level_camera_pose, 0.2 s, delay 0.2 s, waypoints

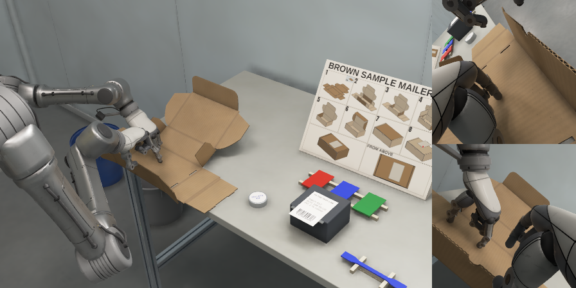R -296 946 1330, 16 96 23, 53 -28 80, 29, tips 15 19 122, 16 82 124, 7 47 80, -11 44 71. L -298 1029 1457, 6 100 6, -74 1 67, 55, tips 11 -2 133, 14 -99 135, 7 -47 79, -10 -44 70. Base. Camera 1846, -4 57 82, 100 8 0
R426736582516596523553472580029t500500500i500500500m500500500r500500500 L425757614506600506426501567055t500500500i500500500m500500500r500500500 B500500500

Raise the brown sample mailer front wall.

R425736582516596523553472580029 L423759613504600506426500567052t500498500i503500501r500500499
